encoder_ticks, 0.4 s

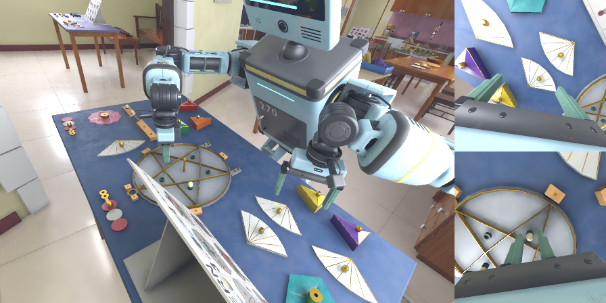R joints 122 24 -92 89 -90 88 -90, 547 -92 29, 0 0 -100, -42 -91 0, 28. L joints 129 72 -85 132 -80 98 -84, 381 308 108, 0 0 -100, 57 -82 0, 110. Torso joints 337. Base. Camera 811 449 495, -58 -57 -58, -76 63 14
3434,2319,1001,3063,1025,3050,1030,28,3518,2864,1086,3548,1138,3159,1088,110,337,0,0,2048

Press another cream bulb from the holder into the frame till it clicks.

3448,2317,1009,3061,1037,3065,1029,32,3518,2865,1086,3548,1138,3159,1088,110,338,0,0,2048
